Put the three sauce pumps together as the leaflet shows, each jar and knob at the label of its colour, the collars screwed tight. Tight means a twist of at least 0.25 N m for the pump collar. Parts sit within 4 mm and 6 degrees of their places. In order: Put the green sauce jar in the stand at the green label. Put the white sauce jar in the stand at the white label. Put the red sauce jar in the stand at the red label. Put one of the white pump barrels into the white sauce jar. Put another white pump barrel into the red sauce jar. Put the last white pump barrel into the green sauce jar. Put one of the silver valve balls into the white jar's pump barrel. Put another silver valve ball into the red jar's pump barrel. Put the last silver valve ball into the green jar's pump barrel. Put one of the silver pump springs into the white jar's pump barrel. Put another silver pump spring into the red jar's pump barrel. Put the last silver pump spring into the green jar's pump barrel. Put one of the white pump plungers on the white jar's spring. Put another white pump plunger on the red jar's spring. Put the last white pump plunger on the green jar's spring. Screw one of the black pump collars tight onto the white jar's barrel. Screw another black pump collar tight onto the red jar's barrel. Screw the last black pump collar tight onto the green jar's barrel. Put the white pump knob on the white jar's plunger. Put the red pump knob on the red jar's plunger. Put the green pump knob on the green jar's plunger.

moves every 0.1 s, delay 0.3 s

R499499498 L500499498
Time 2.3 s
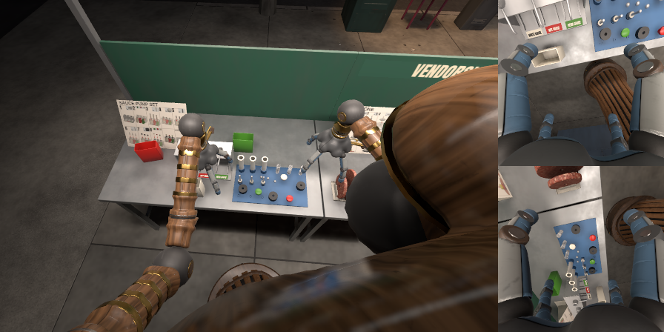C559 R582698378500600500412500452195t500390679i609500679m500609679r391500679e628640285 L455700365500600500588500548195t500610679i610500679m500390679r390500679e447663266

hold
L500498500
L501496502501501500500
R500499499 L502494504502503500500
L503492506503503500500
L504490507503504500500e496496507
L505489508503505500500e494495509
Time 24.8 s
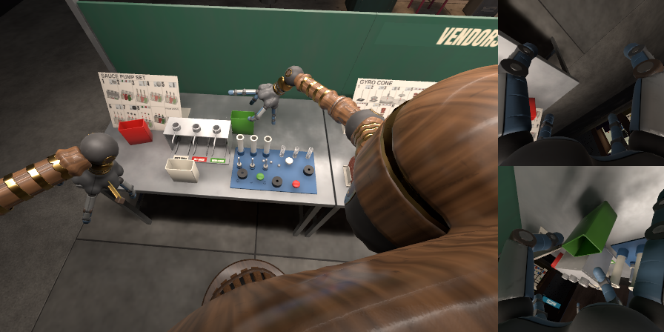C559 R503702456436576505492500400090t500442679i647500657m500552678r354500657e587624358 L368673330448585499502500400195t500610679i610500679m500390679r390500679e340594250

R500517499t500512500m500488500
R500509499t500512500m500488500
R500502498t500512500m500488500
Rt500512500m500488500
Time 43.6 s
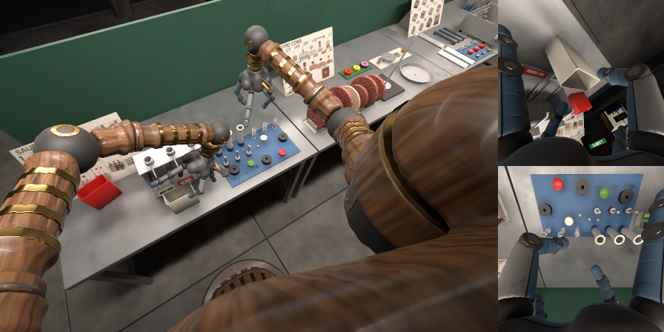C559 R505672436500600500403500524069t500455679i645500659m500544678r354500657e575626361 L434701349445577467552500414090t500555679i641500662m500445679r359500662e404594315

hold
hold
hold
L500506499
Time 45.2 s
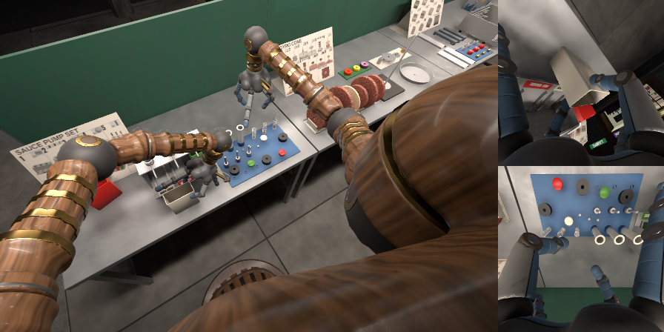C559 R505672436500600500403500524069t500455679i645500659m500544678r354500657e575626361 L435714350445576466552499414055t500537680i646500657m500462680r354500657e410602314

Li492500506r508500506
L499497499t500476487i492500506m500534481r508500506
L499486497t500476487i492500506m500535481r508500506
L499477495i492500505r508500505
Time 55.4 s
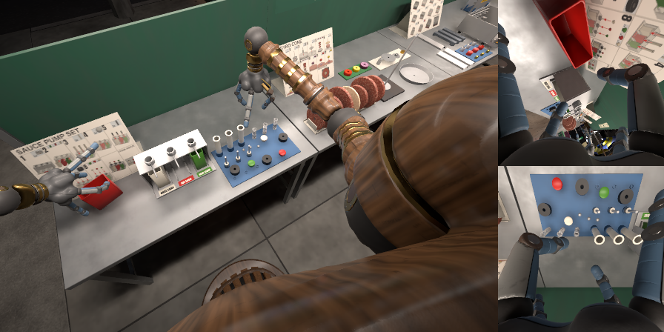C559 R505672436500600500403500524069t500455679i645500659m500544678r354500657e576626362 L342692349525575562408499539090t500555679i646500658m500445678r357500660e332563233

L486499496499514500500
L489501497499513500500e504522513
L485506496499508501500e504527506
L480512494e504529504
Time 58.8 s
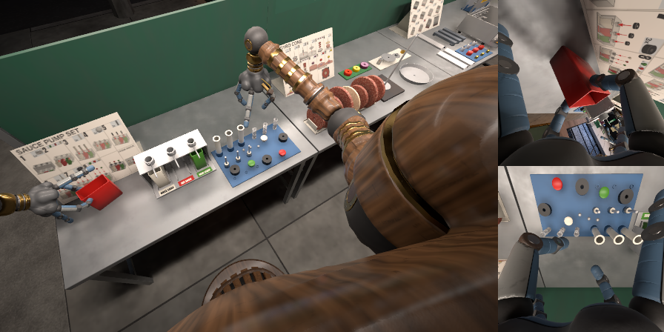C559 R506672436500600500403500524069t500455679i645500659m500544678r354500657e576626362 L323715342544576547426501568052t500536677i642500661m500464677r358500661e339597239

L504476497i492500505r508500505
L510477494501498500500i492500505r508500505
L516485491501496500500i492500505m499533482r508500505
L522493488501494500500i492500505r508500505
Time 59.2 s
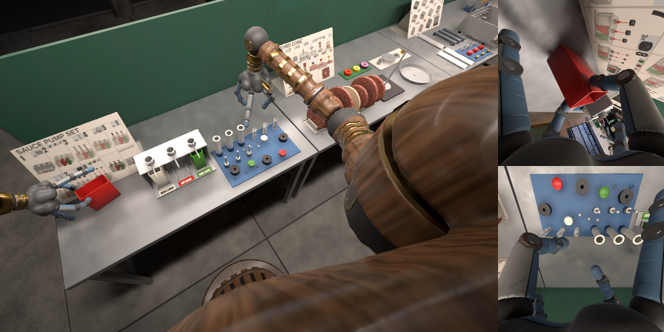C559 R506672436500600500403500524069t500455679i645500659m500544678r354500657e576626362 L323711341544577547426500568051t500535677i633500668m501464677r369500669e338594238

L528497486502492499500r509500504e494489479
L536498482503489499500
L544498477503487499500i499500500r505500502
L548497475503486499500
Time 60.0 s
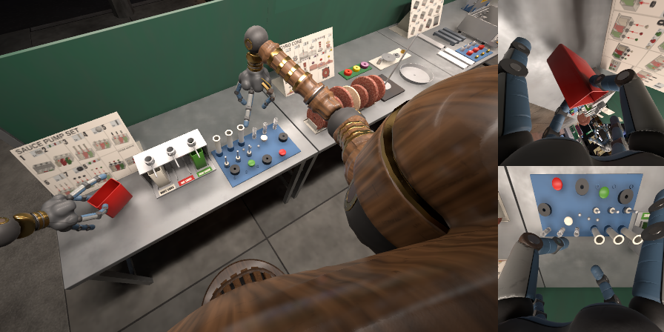C559 R506672436500600500403500524069t500455679i645500659m500544678r354500657e576625362 L347705330530574560411498546051t500535677i620500675m500464677r384500676e331577215

L552500486503485499500
L552500492503485499500
L552500496503485500500
L553500501503485500500
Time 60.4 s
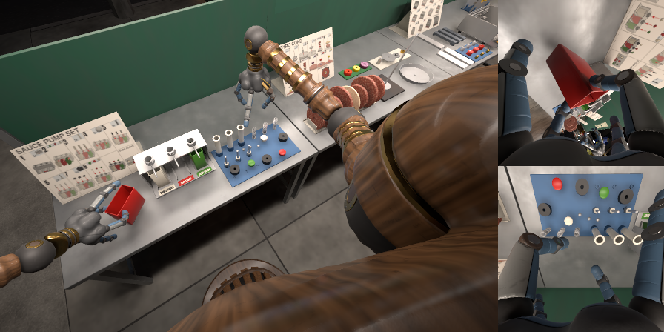C559 R505672437500600500403500524069t500455679i645500659m500544678r354500657e575625362 L368705321515571569403497525051t500535677i618500676m499464677r384500677e332578206

L554500505503485499500
L552501510503485499500
L550502514503485500500
L548501518503486501500
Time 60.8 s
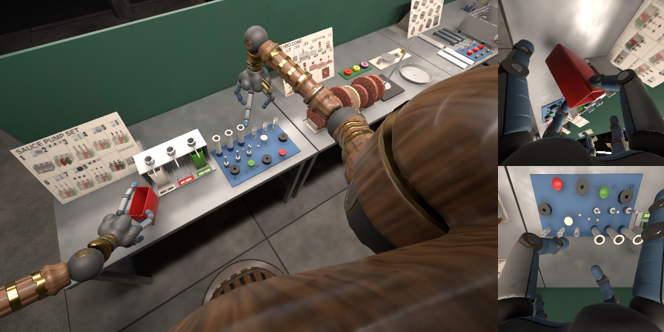C559 R505672437500600500403500524069t500455679i645500659m500544678r354500657e575625362 L394705320496568573400497498051t500535677i616500677m499464677r384500677e335595207

L547500520503487500500
L545500520503487500500
L544500518503487500500
L542500517503488500500
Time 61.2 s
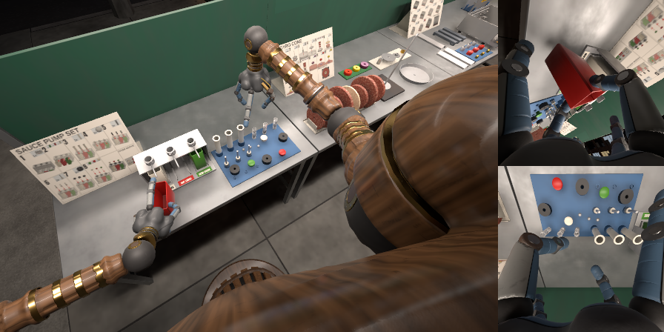C559 R505672437500600500403500524069t500455679i645500659m500544678r354500657e575625362 L415705327480565573403498476051t500535677i616500677m499464677r384500677e347623215

L537499515503489501500
L529499511502490501500
L520500508502492500500i499500500m501533482
L513505505502495500500
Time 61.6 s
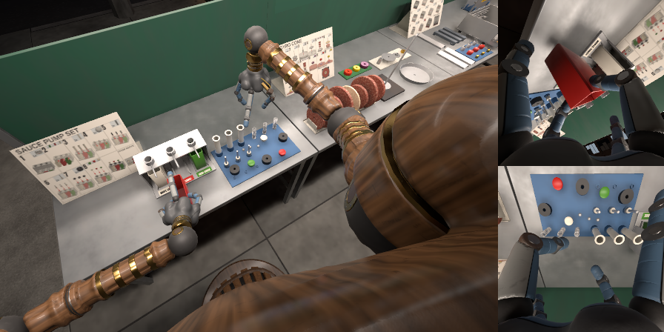C559 R505672436500600500403500524069t500455679i645500659m500544678r354500657e575625362 L433705335467563570409500458051t500535677i616500677m499464677r384500677e368647225

L509514503502498500500
L506515502
L503508500
hold
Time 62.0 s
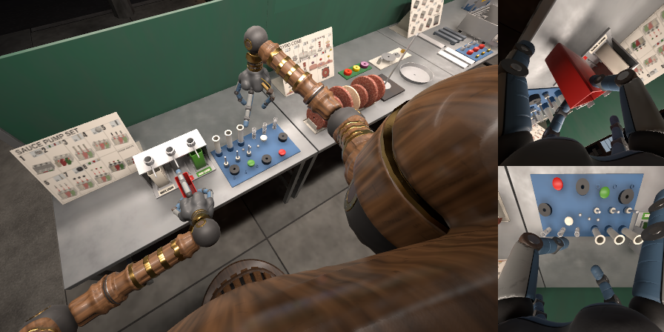C559 R505672436500600500403500524069t500455679i645500659m500544678r354500657e575625362 L441707338460562567414500448051t500535677i615500677m500464677r384500677e383658230

Lm498533482
hold
hold
hold
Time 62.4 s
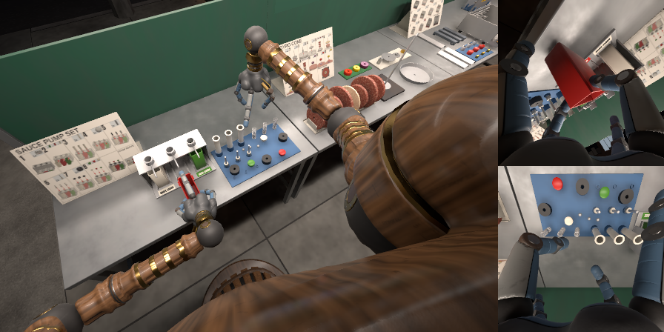C559 R505672436500600500403500524069t500455679i645500659m500544678r354500657e575625362 L442711339459561568414500448051t500535677i615500677m501464677r384500677e386659231

L499499499
L498500498
hold
L499499498
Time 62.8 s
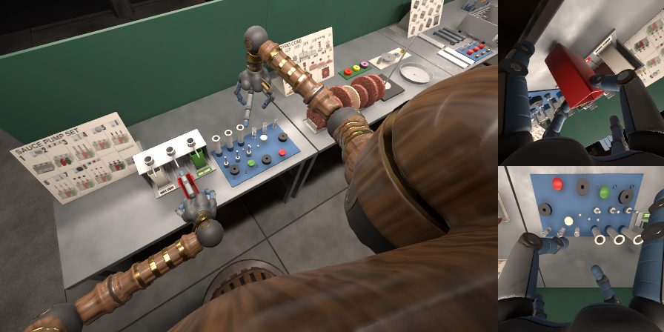C559 R505672437500600500403500524069t500455679i645500659m500544678r354500657e575625362 L442711339460561568414500449051t500535677i615500677m499464677r384500677e386659231

hold
hold
L497500502502500502500
L494502506504501504500
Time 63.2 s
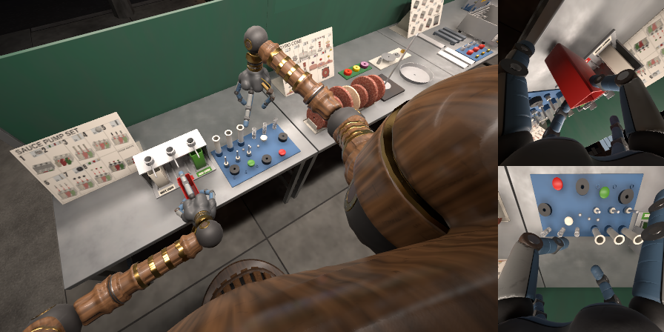C559 R505672437500600500403500524069t500455679i645500659m500544678r354500657e575625362 L442711339460561568414501449051t500535677i615500677m499464677r384500677e385659231

L493502508504501503500
L492502509
L492501510
L492501511500500500500
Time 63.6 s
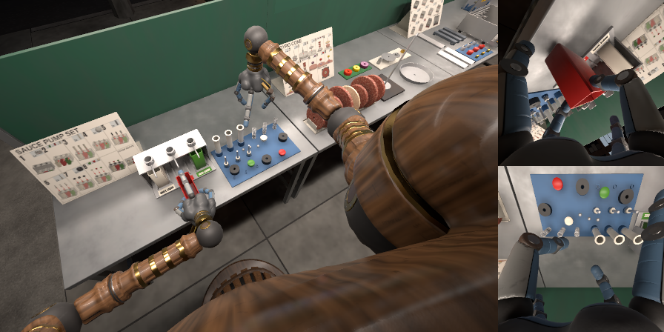C559 R505672437500600500403500524069t500455679i645500659m500544678r354500657e575625362 L440711340458558570414499449051t500535677i615500677m499464677r384500677e385659232

L492501511498500499500
L492499511497500498500
L493497511497500498500
L493495510497500498500
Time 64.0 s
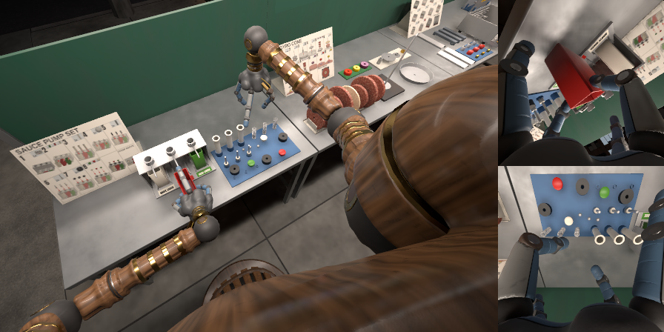C559 R505672437500600500403500524069t500455679i645500659m500544678r354500657e575625362 L436713346458558570414499449051t500535677i615500677m499464677r384500677e385658233

L495496506
L498498502
hold
hold
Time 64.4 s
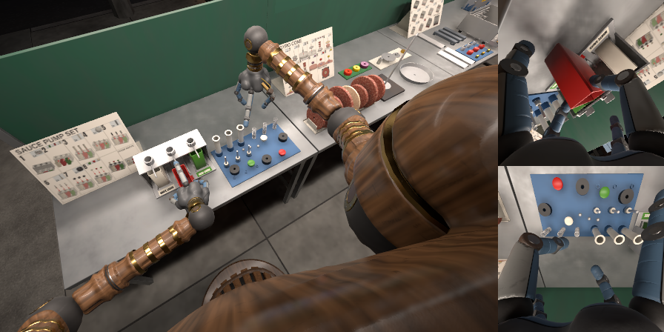C559 R505672436500600500403500524069t500455679i645500659m500544678r354500657e575625362 L433712351459562567414499449051t500535677i615500677m499464677r384500677e385658235

L495497506499501499500
L490495515498501498500
L488496519498500498500
L487497520
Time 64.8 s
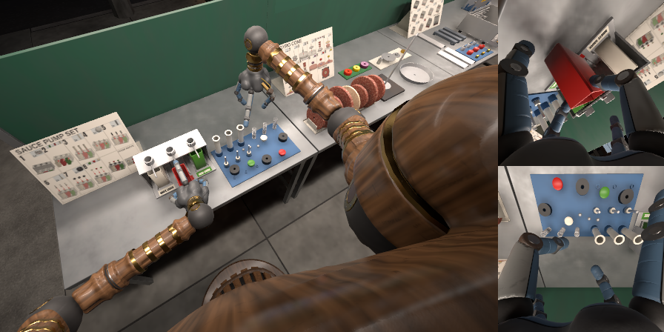C559 R505672436500600500403500524069t500455679i645500659m500544678r354500657e575625362 L433712352460563567414499449051t500535677i615500677m499464677r384500677e385658235

L485497523500500499500
L483498526
L482498527
L482498527
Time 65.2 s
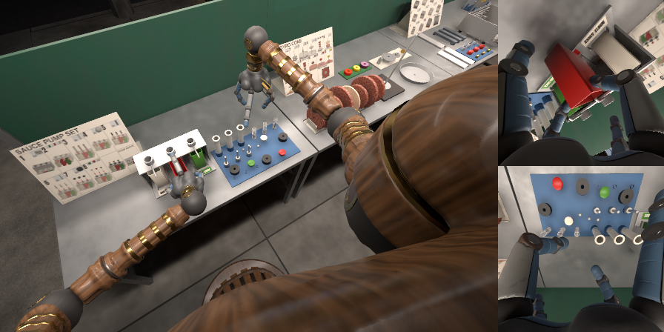C559 R505672436500600500403500524069t500455679i645500659m500544678r354500657e575625362 L427711361461566565414499449051t500535677i615500677m499464677r384500677e384657239

L484498524
L486499519
L489499515
L492498512
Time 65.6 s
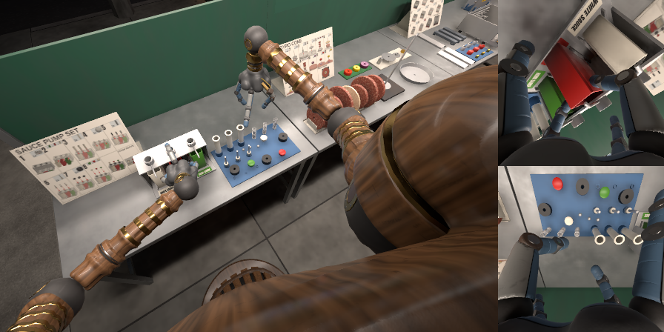C559 R505672436500600500403500524069t500455679i645500659m500544678r354500657e575625362 L420711374462566565414500449051t500535677i615500677m499464677r384500677e384655245

L495498507
L497498502
hold
hold
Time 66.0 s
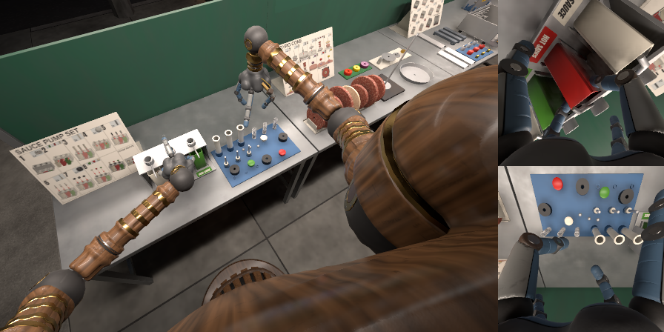C559 R505672436500600500403500524069t500455679i645500659m500544678r354500657e575625362 L415711381462566565414500449051t500535677i615500677m499464677r384500677e384653249

Rm500501500
Rt500491503i497500502m500510503r505500504
Rt500474505i486500510m500530506r516500512
Rt500449503i478500514m500549503r528500518
Rt500448498i475500513m500549498r530500517
Rt500466495i481500508m500538494
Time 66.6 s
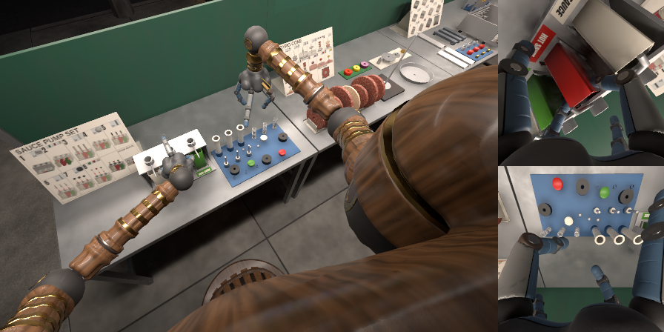C559 R505672436500600500403500524070t500455679i644500659m500545679r354500658e575625362 L415710382462566565414500449051t500535677i615500677m500464677r384500677e384652250

Rt500483496i489500504r511500505
Rt500492498
hold
Rt500499499m500501500
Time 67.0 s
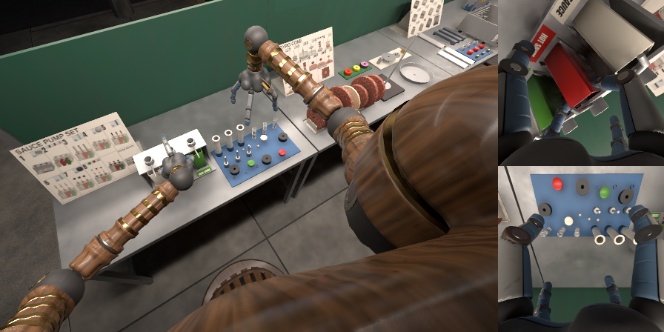C559 R505672436500600500403500524184t500397681i615500677m500601681r386500677e575625362 L415710382462566565414500449051t500535677i615500677m500464677r384500677e384652250

R498499498t500505500i496500500m500497500r503500500 L499499499500500500500t500482492m500525488
R490503494t500511500i491500500m500491500r509500500e496496503 Lt500494498m500509497
R479507489t500512500i488500500m500488500r511500500e494493505 Lt500501500m500499500
R467511484t500510500i489500500m500488500r511500500e486498505 Lt500501500
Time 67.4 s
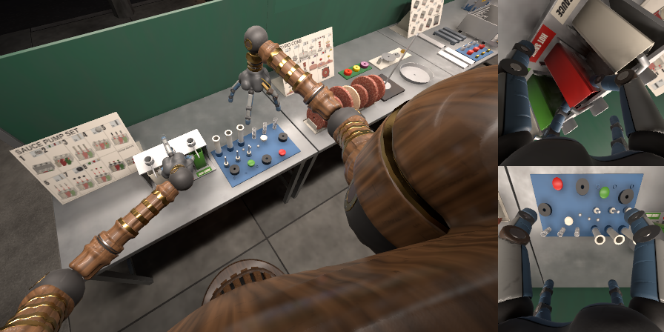C559 R505672436500600500403500524195t500389679i611500679m500610679r390500679e575625362 L415710382462566565414500449051t500535677i615500677m500464677r384500677e384652250

R459515481t500507500i489500500m500488500r510500500e477505503 Lt500502500m500499500
R455517479t500505500i489500500m500488500r510500500e472509501 Lm499498500
R454517478t500505500i489500500m500488500r510500500e471508500 L500498498t500504500m499496500
R455518477t500506500i489500500m500488500r510500500e471508500 L504492493
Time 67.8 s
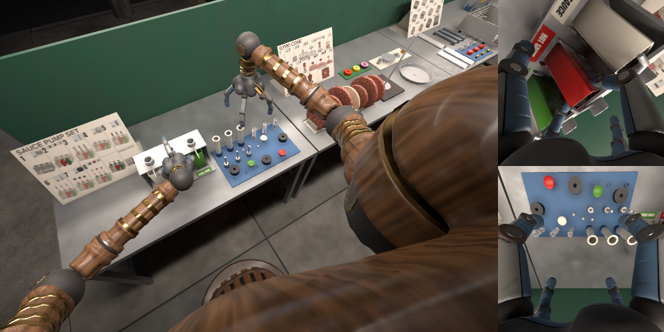C559 R496676432500600500403500524175t500402679i598500679m500597679r402500679e572625363 L415711382462566565414500449055t500537678i615500677m500462678r384500677e383653250

R457518478t500507500i489500500m500488500r510500500e471507499 L507486487
R457518478t500508500i489500500m500488500r511500500e470506498 L507480485t500502500i514500493m500498500r486500493
R460519479t500509500i489500500m500488500r511500500e471505498 L504476486t500499501i531500480m500501501r470500481
R472522485t500509500i488500500m500488500r511500500 L495472486t500499500m500501500
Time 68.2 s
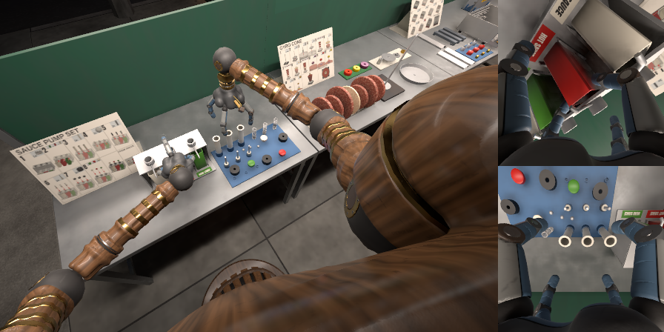C559 R477684423500600500403501524153t500410679i584500679m500583679r414500679e561629363 L416709380462566565414500449062t500541678i615500677m500459678r384500677e384653249

R486522491t500509500i488500500m500488500r511500500 L484469483t500493498i513500491m500510497r488500491
R495513495t500509500i488500500m500488500r512500500 L474475475t500498500i506500495m500503500r494500495
R499504497t500509500i488500500m500488500r512500500 L467483467t500495499i500500499m500507498r499500500
Rt500511500i488500500m500488500r512500500 L465486464t500502501i502500498m500497502r497500498
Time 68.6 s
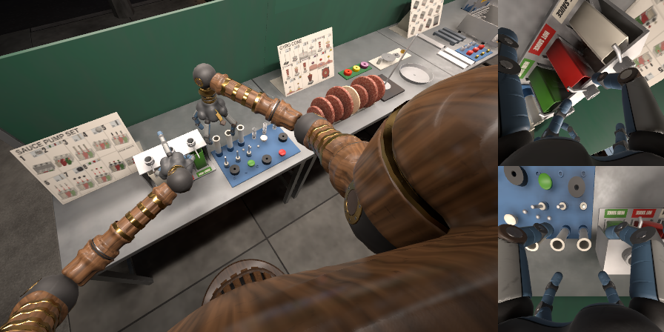C559 R461692416500600500403500524131t500419679i573500679m500570679r426500679e549632362 L418701375462566565414500450064t500542679i635500666m500458678r364500666e380652246

Rt500512500i487500500m500488500r513500500 L466487463t500497499i501500500m500504499r501500501
Rt500512500i487500500m500488500r513500500 L464488464t500502501i502500499m500497502r498500499
Rt500513500i487500500m500488500r513500500 L463488465
Rt500513500i488500500m500495500r513500500 L465487464
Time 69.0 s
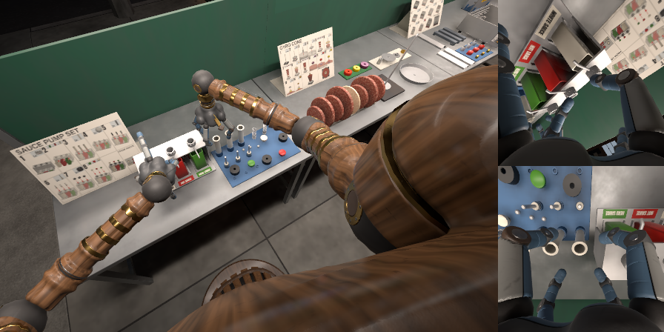C559 R459698414500600500403500524102t500432679i557500679m500554679r441500679e548633360 L404690362462566565414500450053t500537678i644500659m500464677r356500659e370647231

Rt500513500i494500500m500494500r507500500 L466486465
Rt500513500i495500500m500496500r507500500 L465487464
Rt500503499i495500498m500495499r506500498 L464488464
Rt500508497i486500495m500485495r516500495 L464488464
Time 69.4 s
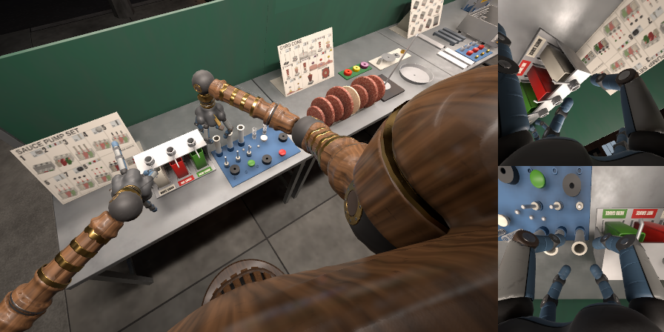C559 R459698415500600500403500524072t500449679i541500679m500541679r457500680e549633361 L389684346462565565414500450057t500538678i646500658m500462679r355500658e359639212

Rt500504500i500500499m500499500r501500500 L465488465
Rt500507499i494500498m500494498r506500498 L466490465
Rt500498501i507500502m500507502r493500502 L465492464
Rt500500501i505500502 L465492464
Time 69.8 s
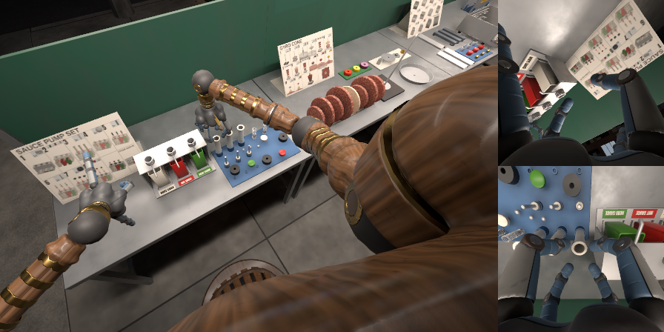C559 R459697415500600500403500524055t500459678i533500677m500534678r466500678e549633361 L373679330462566565414500449057t500539678i646500658m500462679r355500658e353626192

Rt500499501 L465493464
L466494466
L468495468
L473497473
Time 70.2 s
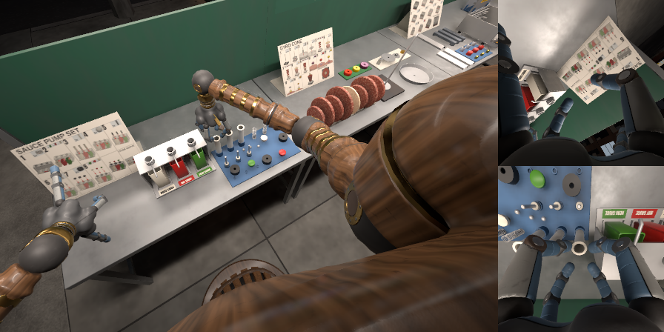C559 R459697415500600500403500524050t500463678i533500677m500533677r467500678e549633361 L359676316462566565414500449057t500539678i646500658m500462679r355500658e351612171

L480498480
L490498489
hold
hold
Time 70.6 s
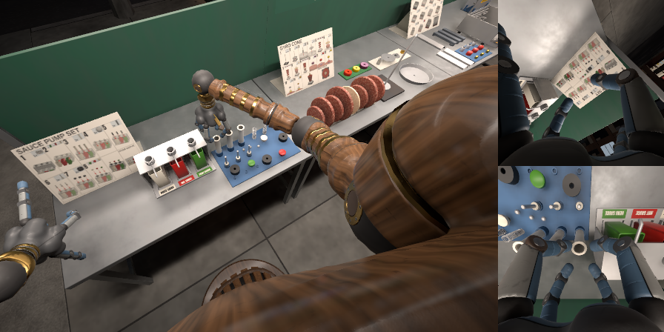C559 R459697415500600500403500524054t500463679i537500679m500537678r464500679e549633361 L342674301462566565414500449057t500539679i646500658m500462679r355500658e354598156

hold
hold
hold
R503499500 L503499500
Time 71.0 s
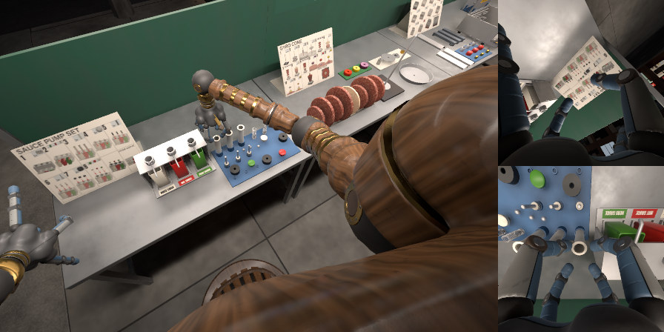C559 R459697415500600500403500524054t500463679i537500679m500537678r464500679e549633361 L339673298462566565414500449057t500539679i646500658m500462679r355500658e354595154

hold
L503499500
hold
hold
R502506499
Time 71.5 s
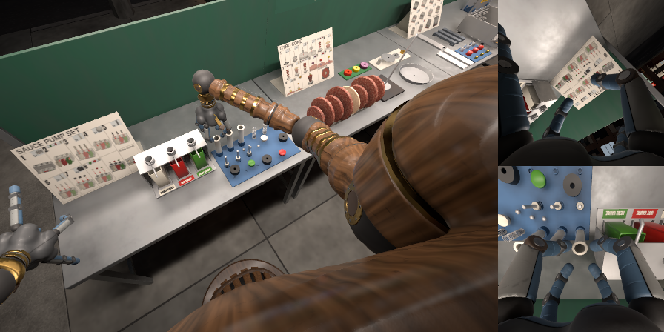C559 R459697415500600500403500524054t500463679i537500679m500537678r464500679e549633361 L340674298462566565414500449057t500539679i646500658m500462679r355500658e354595154

R503512498
R504516499
R503517500t500503500i498500500m500498500r502500500
R502518499t500505500i495500500m500496500r504500500
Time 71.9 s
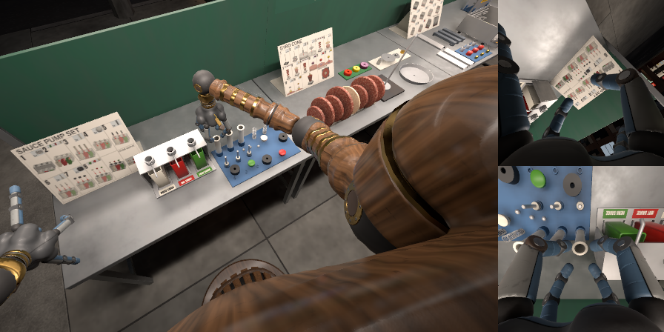C559 R459699415500600500403500524054t500463679i537500679m500537678r464500679e549634361 L340674298462566565414500449057t500539679i646500658m500462679r355500658e354595154

R501516499t500505500r505500500
R501508499t500505500i495500500m500496500r505500500
Rt500505500i495500500m500496500r505500500
R502499500t500505500i495500500m500496500r505500500
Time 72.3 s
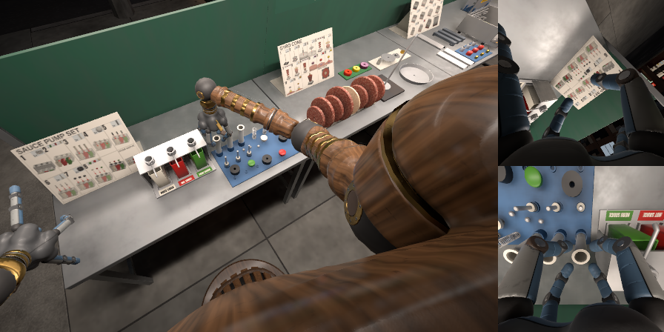C559 R460705415500600500403500524051t500465679i536500679m500536679r464500679e548636359 L340673298462566565414500449057t500539679i646500658m500462679r355500658e354595154

Rt500505500i495500500m500496500r505500500
Rt500505500i495500500m500496500r505500500
Rt500505500i495500500m500496500r505500500
Rt500505500i495500500m500496500r505500500
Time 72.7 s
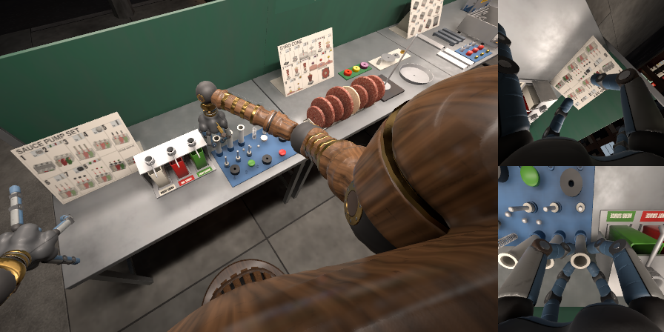C559 R460709415500600500403500524039t500472679i529500679m500531679r471500679e548637358 L340674298462566565414500449057t500539679i646500658m500462679r355500658e354595154

Rt500505500i495500500m500495500r505500500
R502497499t500505500i495500500m500495500r505500500
R501486499t500501500i499500500m500495500r501500500
R500473499t500503498i495500497m500496498r505500497e502490508
